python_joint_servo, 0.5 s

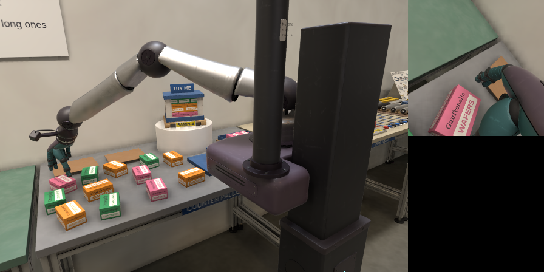R joints -40 73 9 47 -42 30 48, 620 505 897, 0 0 -100, 92 39 0, 96, tips 15 -12 123, 24 106 124, 6 107 125, -10 40 66, -21 39 59. Torso joints 757. Base. Camera -392 490 1275, 82 -49 -29, -52 -86 -3
arm.servo_j([-0.704, 1.270, 0.166, 0.819, -0.726, 0.529, 0.845])
arm.gripper.move(0.096)
arm.move_thumb(0.015, -0.012, 0.123)
arm.move_index(0.024, 0.106, 0.124)
arm.move_middle(0.006, 0.107, 0.125)
arm.move_ring(-0.010, 0.040, 0.066)
arm.move_little(-0.021, 0.039, 0.059)
torso.move(0.757)
base.move(0.000, 0.000, 0.000)

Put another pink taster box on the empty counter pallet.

arm.servo_j([-0.714, 1.322, 0.144, 0.797, -0.731, 0.497, 0.868])
arm.move_thumb(0.015, -0.013, 0.123)
arm.move_middle(0.006, 0.107, 0.126)
arm.move_little(-0.021, 0.039, 0.060)
